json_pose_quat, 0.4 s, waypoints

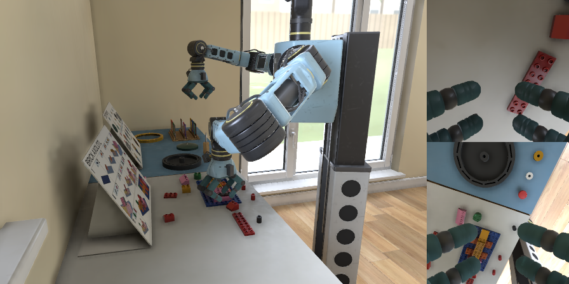R 424 -337 314, 0 1 -100, -76 -64 0, 33, tips 19 -25 109, 19 25 109, -19 25 110, -19 -24 109. L 282 173 88, 0 0 -100, -75 -66 0, 28, tips 19 22 109, 19 -22 109, -19 -22 109, -19 22 109. Base. Camera 211 1041 511, 10 -96 -27, -99 -10 -1
{"right": {"position": [0.424, -0.337, 0.314], "rotation": [0.002, -0.907, 0.422, 0.002], "gripper": 0.033, "thumb": [0.019, -0.025, 0.109], "index": [0.019, 0.025, 0.109], "middle": [-0.019, 0.025, 0.110], "ring": [-0.019, -0.024, 0.109]}, "left": {"position": [0.282, 0.173, 0.088], "rotation": [0.000, 0.912, -0.411, 0.002], "gripper": 0.028, "thumb": [0.019, 0.022, 0.109], "index": [0.019, -0.022, 0.109], "middle": [-0.019, -0.022, 0.109], "ring": [-0.019, 0.022, 0.109]}, "base": [0.000, 0.000, 0.000]}

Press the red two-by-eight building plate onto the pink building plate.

{"right": {"position": [0.424, -0.338, 0.314], "rotation": [0.000, -0.907, 0.422, 0.001], "index": [0.019, 0.025, 0.110], "ring": [-0.019, -0.025, 0.109]}, "left": {"position": [0.218, 0.165, 0.053], "rotation": [0.004, 0.816, -0.577, 0.001]}}
